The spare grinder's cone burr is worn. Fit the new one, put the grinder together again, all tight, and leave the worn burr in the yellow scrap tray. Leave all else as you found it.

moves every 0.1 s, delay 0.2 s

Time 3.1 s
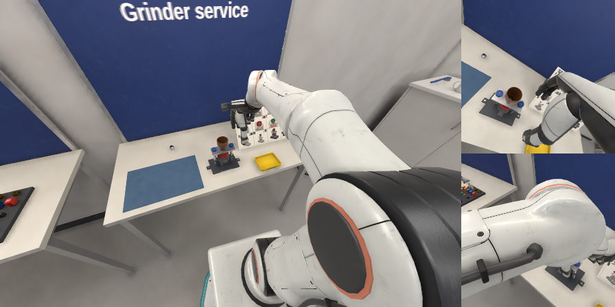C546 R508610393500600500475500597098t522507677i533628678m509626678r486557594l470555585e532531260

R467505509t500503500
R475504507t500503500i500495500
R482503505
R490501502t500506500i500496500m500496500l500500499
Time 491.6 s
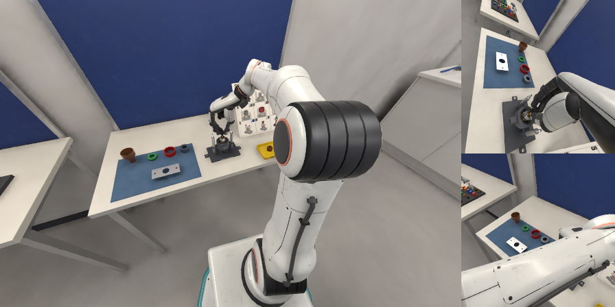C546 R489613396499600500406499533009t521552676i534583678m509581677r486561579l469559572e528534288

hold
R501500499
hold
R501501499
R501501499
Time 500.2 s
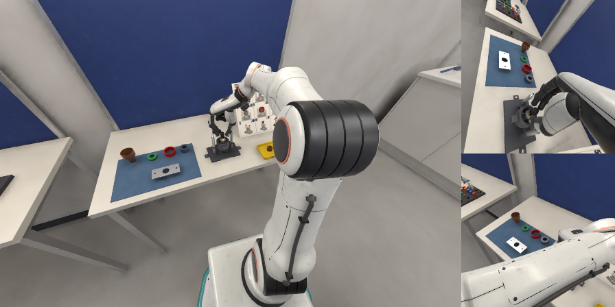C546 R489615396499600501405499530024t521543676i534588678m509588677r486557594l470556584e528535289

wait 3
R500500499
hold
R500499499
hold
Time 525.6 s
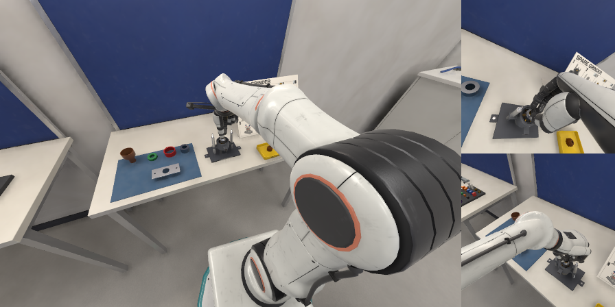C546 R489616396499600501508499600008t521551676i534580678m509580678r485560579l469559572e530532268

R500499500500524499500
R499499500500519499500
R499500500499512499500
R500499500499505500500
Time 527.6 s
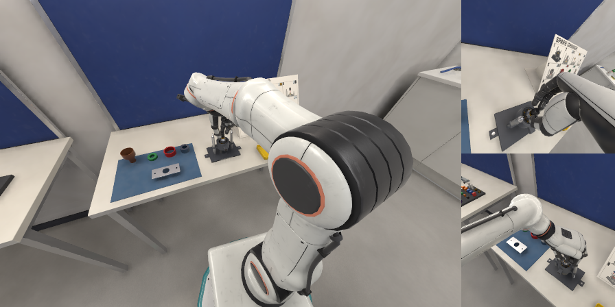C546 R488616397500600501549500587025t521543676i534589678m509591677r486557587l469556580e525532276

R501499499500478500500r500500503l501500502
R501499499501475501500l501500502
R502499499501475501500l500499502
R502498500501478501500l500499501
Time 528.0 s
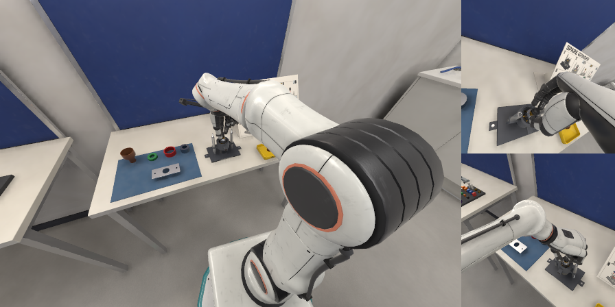C546 R488616396501600500524500597024t521543676i534589678m509589678r486557593l470556583e528532272

R501498500501480501500
R501499499500481501500
R502500499500482501500
R502500500500483501500
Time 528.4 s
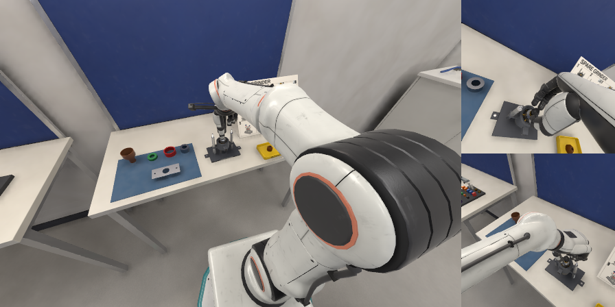C546 R488616396500600500491500600024t521543676i534589678m509589678r486557594l470555585e530532268

R501499500500484501500
R501499500500484501500
R501499500500484501500
R501499499500484501500
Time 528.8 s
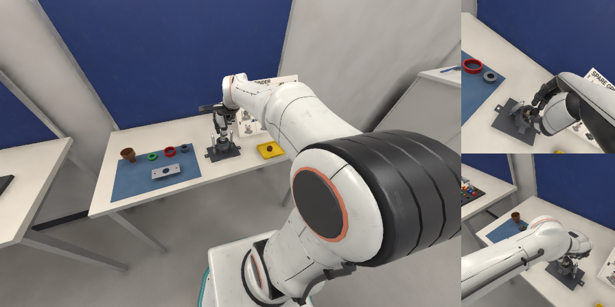C546 R489616396500600500466500594024t521543676i534589678m509589678r486557594l470555585e529532268

R501499499500483501500
R501499500500482501500
R501500500500481501500
R501499500500480501500
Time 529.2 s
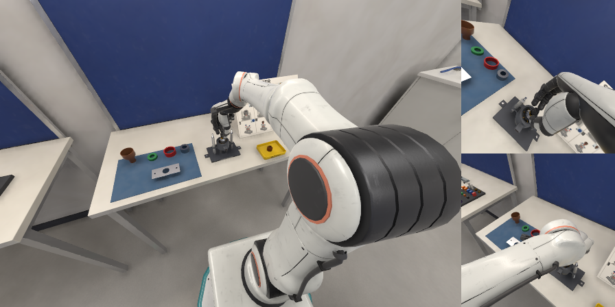C546 R489615396500600501443499582024t521543676i534589678m509589678r486557594l470555585e529532271

R501500499499478500500
R501500499499476500500
R501500499499475501500
R501499499499477501500
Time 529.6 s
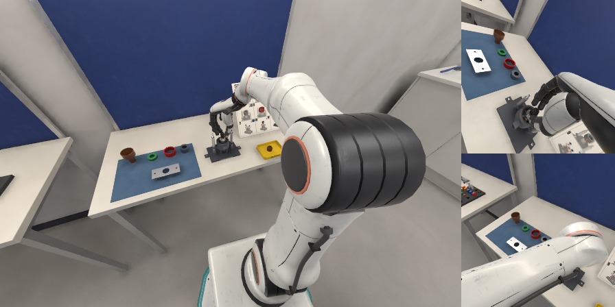C546 R489615396500600501423499564024t521543676i534589678m509589678r486557594l470555585e528532278

R501500500499481500500
R501500500499488500500
hold
hold
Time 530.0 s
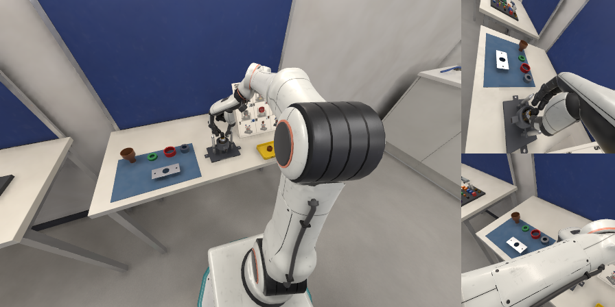C546 R489615396499600501405499532024t521543676i534589678m509589678r486557594l470555585e528534287

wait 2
Rt500505500i500496500m500496500
hold
Rt500505500i500495500m500495500
R500499499t500504500i500495500m500495500
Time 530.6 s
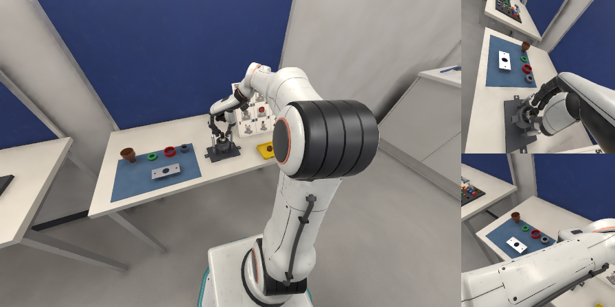C546 R489616396499600500405499530024t521543676i534589678m509589678r486557594l470555585e528535289

Rt500499500i500495500m500495500
Ri500495500m500501500
R500500499500503500500i500495500m500501500
R501500499500508500500t501508498i499498499m500496498r500500499
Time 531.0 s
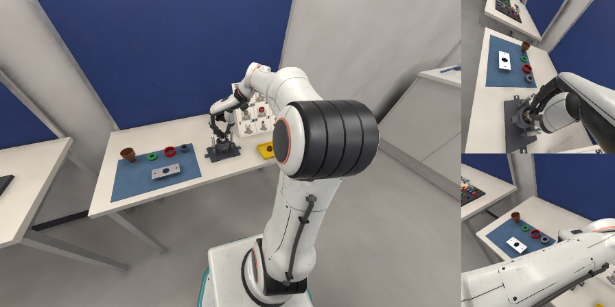C546 R489615396499600500405499530013t521548677i534582678m509583678r486557594l470555585e528535289

R501499499500515500500t502516496i498495497m500492497r500500496l501501497
R501499499500522500500t502518495i498494497m499491497l501501496
R500499499501525500500t502519494i498491497m499490496r500500496
R500499499501524500500t502521493i498490496m499489495r500500496l501501496
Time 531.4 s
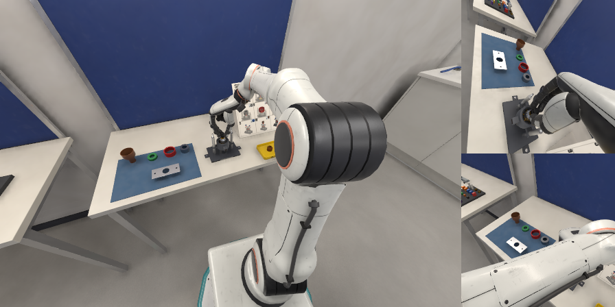C546 R489616396499600499409500542011t521549676i534580678m509582678r486557592l470556584e528534286

R500499499501523500500t502524492i498489496m500489495r500500496
R500499500501522500500t503526490i497488495m500487494r500501496l500501497
R500499499501520499500t503526491r500501496l500500497
R500499499501519499500r500501496l500501497
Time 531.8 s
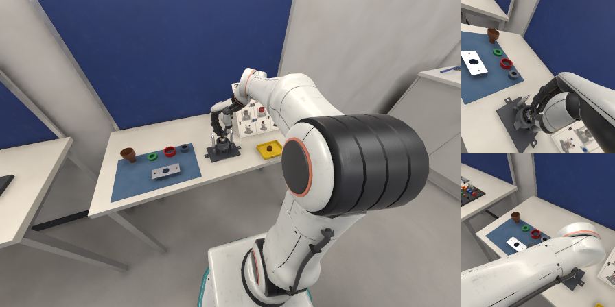C546 R489616396499600499430500572009t521550676i534579677m509581678r486557587l470557578e529532276

R500499499501518499500r500501496l500501497
R501499499500517500500
R501499500500516500500i498489496r499502498l500501498
R500499500500516499500
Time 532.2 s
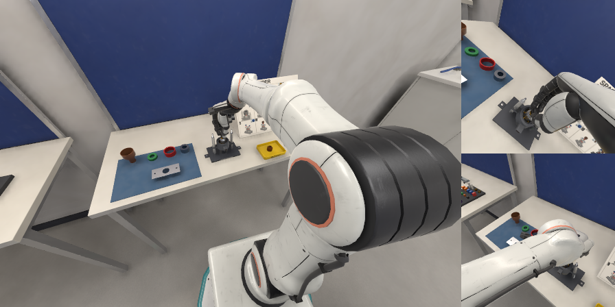C546 R489616396499600500451500587009t520550676i533579677m509582678r486558583l470558575e529532270

R500499500501516499500
R500500499501516499500t504526491r500502499l500500499
R501499500500517500500
R501499500500518500500
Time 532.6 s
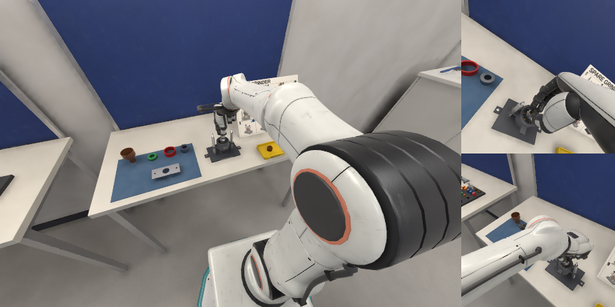C546 R489616396499600500477500597009t520550676i534579677m510581678r486560580l469559573e530532268

R500499500500519499500
R500500500500521499500
R500500500499524500500
R500499500499526500500
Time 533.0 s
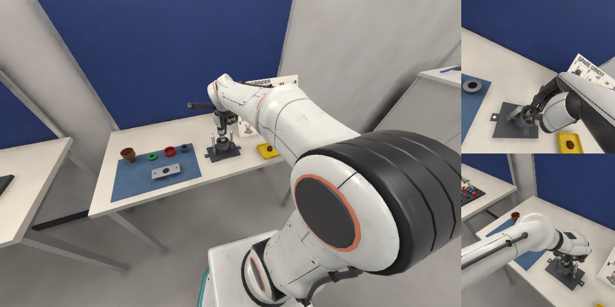C546 R489616396499600501504499600008t521550676i534579677m510582678r486561580l469559572e529532268

R500499500500524499500
R500499500500518499500
R500499500499512499500
hold
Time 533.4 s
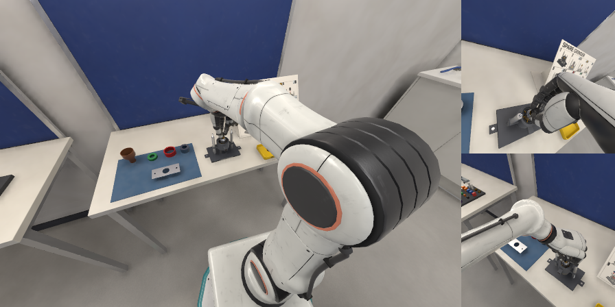C546 R488616396499600501536499593008t521550676i534579677m510582678r486561580l469559572e527532273

hold
hold
Rt502513496i499495498m499493497
Rt500499500i500499500m500499500
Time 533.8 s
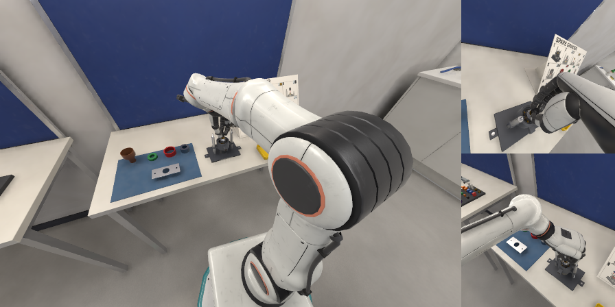C546 R488616397500600501549499587008t520551676i534579677m510582678r486561580l469559572e525532276

Ri500501500m500501500
Rt500499500i500502500m500502500
Rt500499500i500502500m500502500
Rt500498500i500503500m500503500
Rt501494500i500508500m500506500r500497504l501498504
Rt501496500i499508500r500498504
Rt501498500i499505500r500497509l501497508
Rr500499506
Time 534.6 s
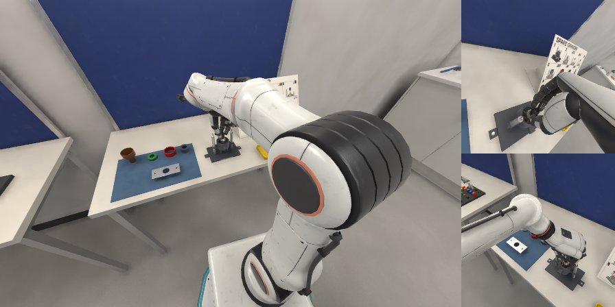C546 R488616397500600501549499587018t520546676i534584678m509587678r486560580l469559573e525532276

R501500499500497500500m500499500
R501500499500492500500r500500503l501500502
R501499499500485501500r500500503l501500503
R501499500500478501500r500500503
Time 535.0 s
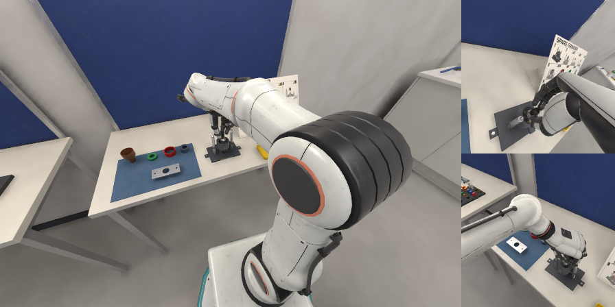C546 R488616397500600500549499587025t521543676i533589678m509590678r486558589l469556580e525532275

R502498500501474501500r500500503l500500502
R502499499501475501500r500499502
R502498499501477501500l500500501
R501498499501480501500
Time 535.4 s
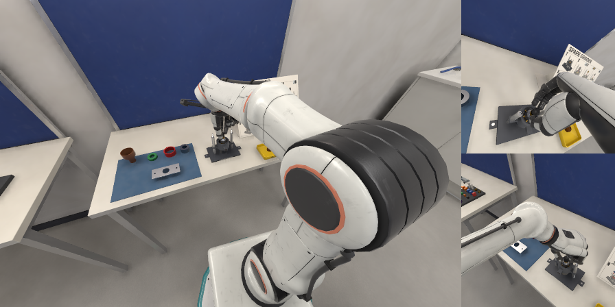C546 R488616396500600500525500597024t521543676i533589678m509589678r486558592l470555583e528532271

R501498499500482501500
R501500499500482501500
R501500500500483501500
R501499500500484501500
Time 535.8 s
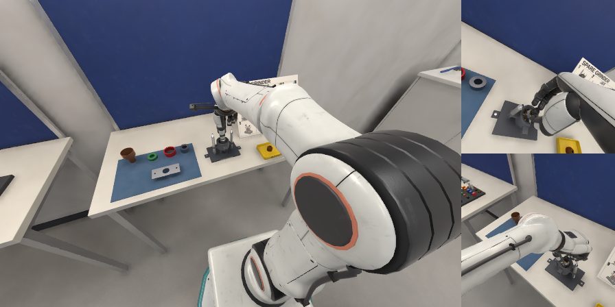C546 R488616396500600500488500599024t521543676i533589678m509589678r486557594l470555585e530532268

R501499500500484501500
R501500499500484501500
R501500499500484500500
R501499500500483501500
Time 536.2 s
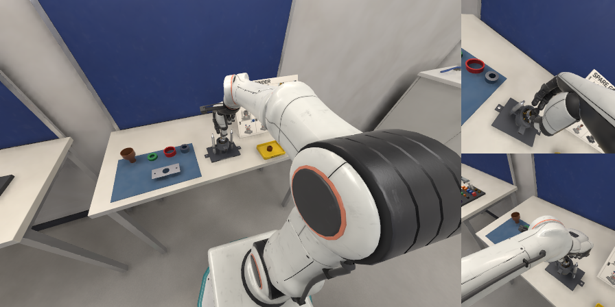C546 R488616396500600500463500593024t521543676i533589678m509589678r486557594l470555585e529532269

R501499500500482501500
R501499500500481501500
R501499500500480501500
R501500499499478501500
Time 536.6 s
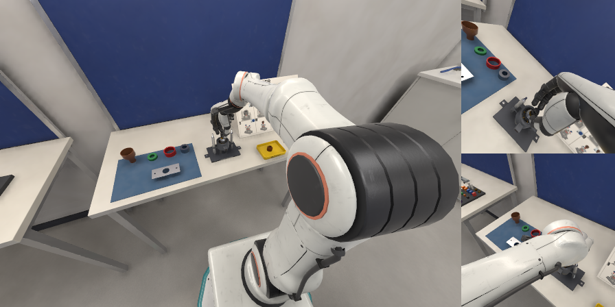C546 R489616396500600500440500580024t521543676i533589678m509589678r486557594l470555585e529532272

R501500499499476500500
R502500499499475500500
R501500499499477501500
R501500500499482501500
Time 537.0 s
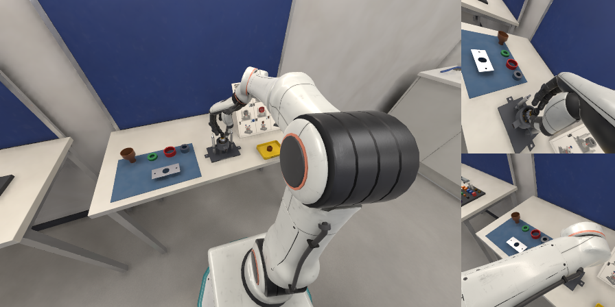C546 R489616396500600501417499556024t521543676i533589678m509589678r486557594l470555585e528533280

R501500500499488500500
R501500499
hold
hold
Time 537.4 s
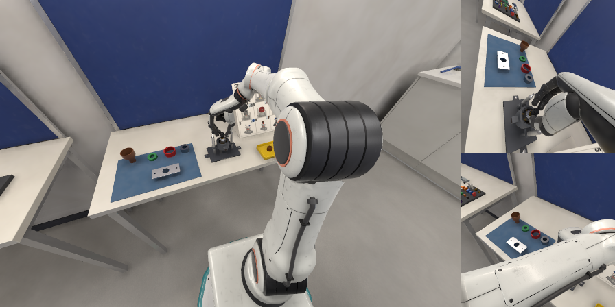C546 R489616396499600501405499531024t521543676i533589678m509589678r486557594l470555585e528534288

hold
Rt500505500i500496500m500494500
hold
Ri500496500m500494499
Rt500504500i500496500m500494499
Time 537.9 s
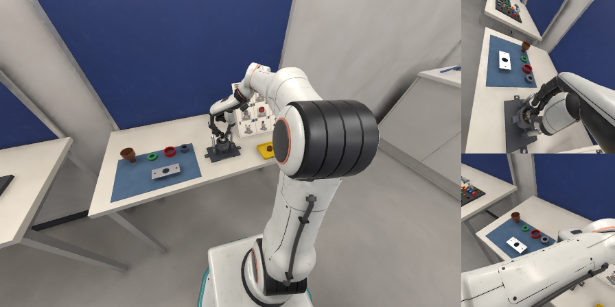C546 R489616396499600500405499531019t521546676i533587678m509586678r486557594l470555585e528535289

R501499499500503500500t500499500i500496500m500499499
R501499499500508500500i500496500
R500499499500515500500i500496500
R500499499500522500500t501505499i500499500m499497499
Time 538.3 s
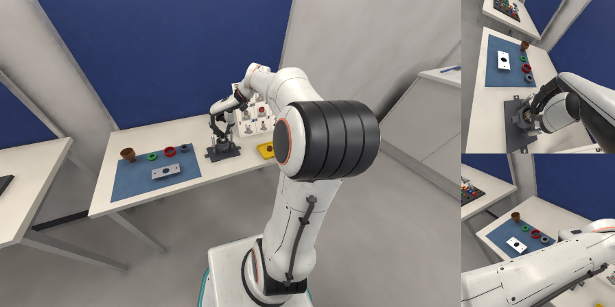C546 R489616396499600500406500534014t521547677i533582678m509584678r486557594l470555585e528534289

R501499499501525500500t502516496i499495498m499493498r500501497l500501497
R501499499501525500500t503525492i498491496m499489495r500500496l501500496
R500499499501523500500t503526490i498489495m499488494r500500496l501501496
R500499499501522500500t502526491i498488495m499487494r500500496l501501496
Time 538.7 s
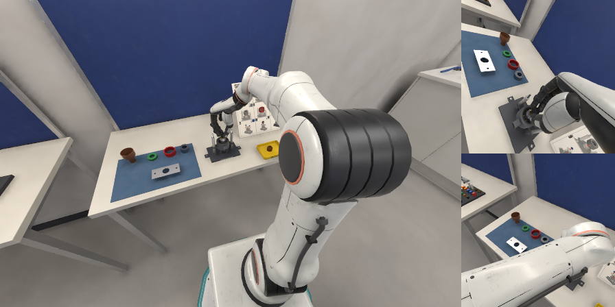C546 R489616396499600499419500558011t521549676i534580678m509582678r486557593l470556584e528533280

R500499499501521499500t502525491r500500496
R500499499501519499500r500501496l500501497
R500499500501517499500r500501496l500501497
R500498500501517499500
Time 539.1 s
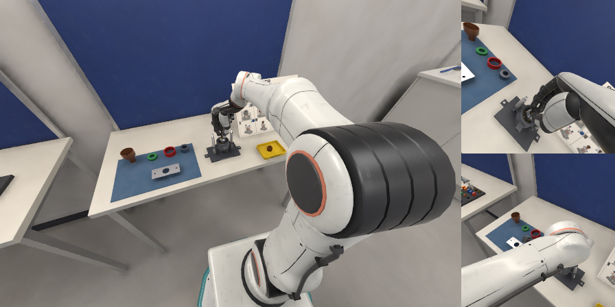C546 R489616396499600499446500584008t521551676i534579677m508581677r486557587l470557578e529532272

R500498500501516499500i497489496r499501496l500501497
R500498500501516500500
R501499500500516500500r499501497l500501497
R500499500500516499500
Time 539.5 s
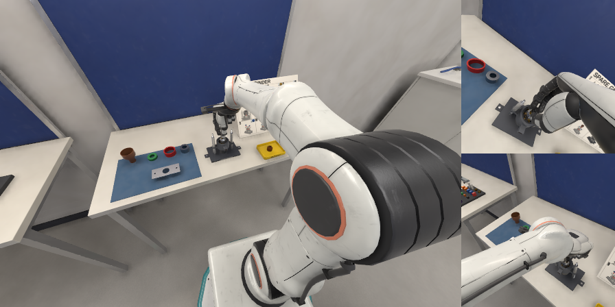C546 R489616396499600500468500595008t521551676i534579677m508581677r486559582l470558574e529532268

R500499500500517499500r500502498l500501499
R501499500501518500500
R501499499500519499500
R500499499500521499500
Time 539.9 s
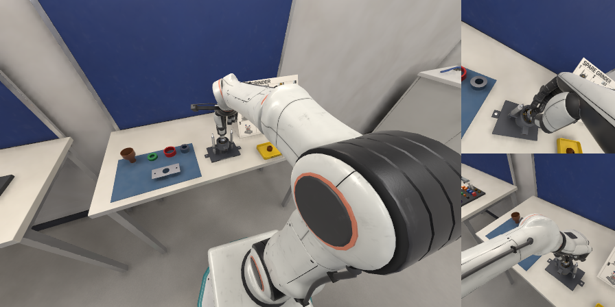C546 R488616396499600500490500599008t521551676i534579677m508581677r486559580l469559572e530532267

R500499500500524499500
R501499500500526500500
R501499500499524500500
R500499499499519499500
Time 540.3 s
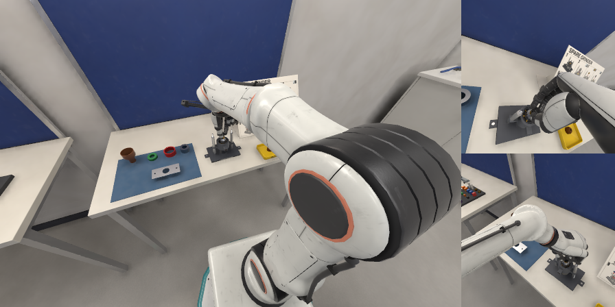C546 R488616396499600501527499596008t521551676i534580677m508581677r486560579l469560572e529532270

R500499499499512499500
Rt501524491
hold
R501499499
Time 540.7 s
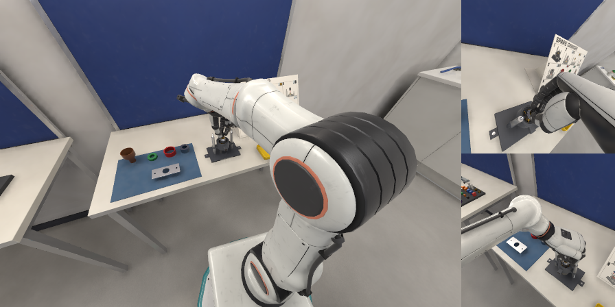C546 R488616396500600501550499587008t521551676i534580677m508581677r486560579l469560572e526532275

R501499499500500500500
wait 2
Rt500512496i499494498m500493497
Rt500499500i500499500m500499500
Ri500501500m500501500
Rt500499500i500502500m500502500
Rt500499500i500502500m500502500
Rt500498500i500503500m500502500
Rt500495500i499506500m500505500r500500504l501497503
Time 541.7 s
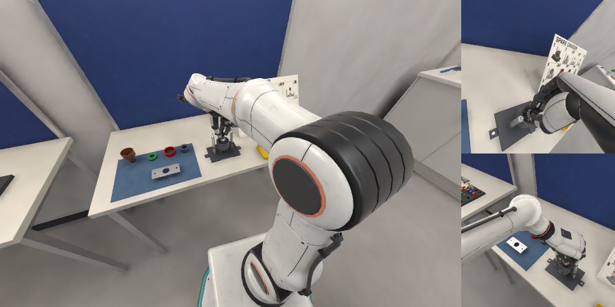C546 R488616396500600501550499587013t521549676i534582678m508584678r486560579l469560572e525532275

Ri499506500r500498505l500498504
Rm501503500r500496506l501497508
Rr500498508l500499505
R501499500500497500500r500500506
R501499500500491500500r500501505l500500502
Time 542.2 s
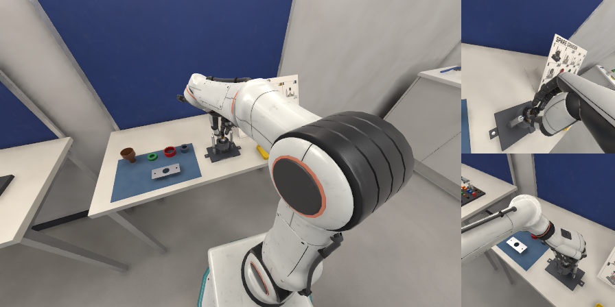C546 R488616396500600501550499587023t521544676i533589678m508589678r486558585l469557577e525532275

R501499500500484500500r500500503l501500502
R501499499500478500500r500500503l501500502
R502498499500475501500r500499502l501500502
R502499499501475501500l500500502
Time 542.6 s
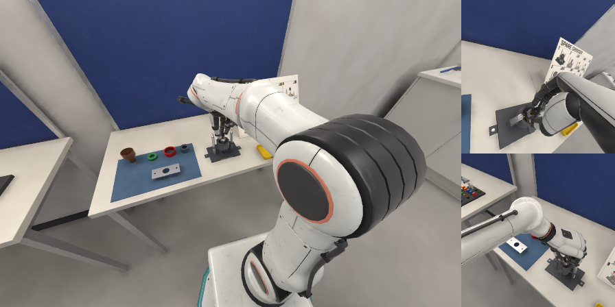C546 R488616396500600500538500593024t521544676i533589678m509589678r486558592l469556581e527532273

R501499500501478501500l500499502
R501499500501480501500
R501498499500481501500
R502499499500482501500
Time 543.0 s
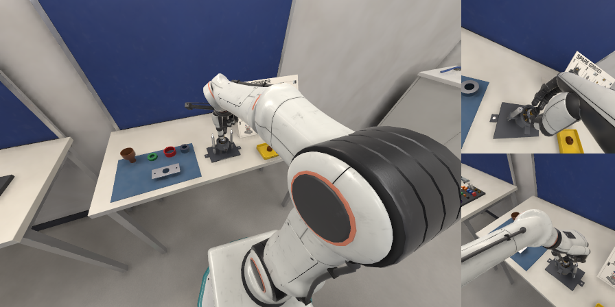C546 R488616396500600500502500600024t521544676i533589678m509589678r486557594l469556584e529532269

R502499500500484501500
R501499500500484501500
R501499500501484501500
R501499500500484501500
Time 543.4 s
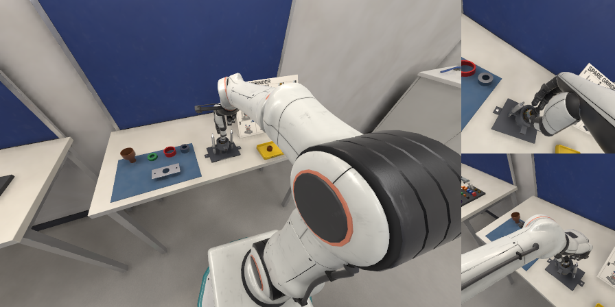C546 R489616396500600500475500597024t521544676i533589678m509589678r486557594l469555584e529532268

R501499499500484501500
R501499500500483501500
R501499500500482501500
R501500500500481501500
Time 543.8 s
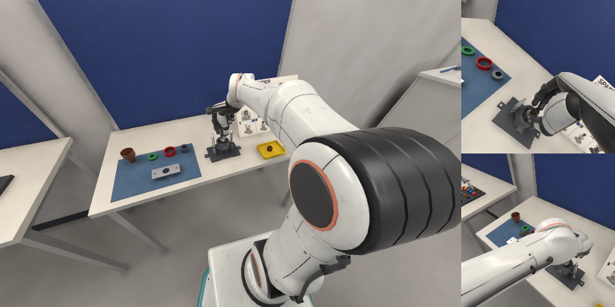C546 R489616396500600500452500588024t521544676i533589678m509589678r486557594l469555584e529532270

R501499500500479500500
R501499500499478500500
R501500500499476501500
R501500499499475501500
